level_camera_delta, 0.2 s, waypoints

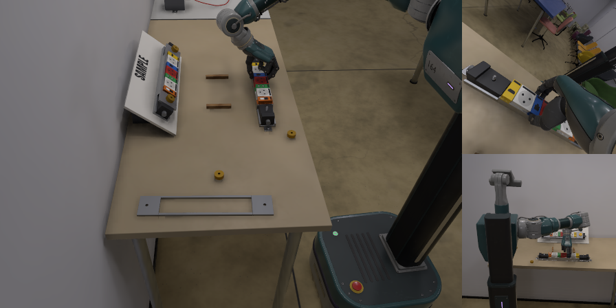R 113 700 1091, 2 100 -1, 100 -2 7, 41, tips 15 18 124, 24 73 126, 6 73 125, -11 43 56, -22 42 51. Base. Camera 744, 1 70 71, 100 -2 0

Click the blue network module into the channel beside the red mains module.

R500504500500500500503t500498500i500500500m500502500r500500500l501500501 B500500500
